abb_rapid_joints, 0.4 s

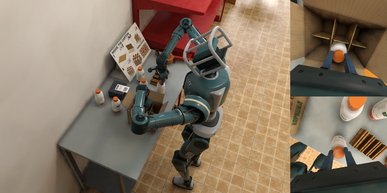R joints 109 39 -122 123 92 -66 35, 362 -143 1002, 0 0 -100, 71 -71 0, 33. L joints 106 46 -112 122 -85 76 -17, 373 168 1035, -1 0 -100, -100 0 1, 32. Torso joints 485. Base. Camera -48 1089 2432, 25 -58 -78, -92 -39 -1
T_ROB_R: MoveAbsJ [109.1,38.7,-121.7,123.0,92.1,-65.6,34.6], vmax, fine, tool0;
T_ROB_R: g_MoveTo 33.3;
T_ROB_L: MoveAbsJ [106.2,46.5,-111.8,122.1,-85.3,75.8,-16.9], vmax, fine, tool0;
T_ROB_L: g_MoveTo 32.0;
Set_torso [484.5];
Set_base [0.0,0.0,0.0];

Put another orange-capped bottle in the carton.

T_ROB_R: MoveAbsJ [109.1,38.7,-121.7,123.1,92.0,-65.6,34.8], vmax, fine, tool0;
T_ROB_R: g_MoveTo 11.2;
T_ROB_L: MoveAbsJ [104.8,46.3,-112.5,122.0,-87.0,74.8,-16.5], vmax, fine, tool0;
T_ROB_L: g_MoveTo 10.9;
Set_base [-0.1,0.2,0.0];
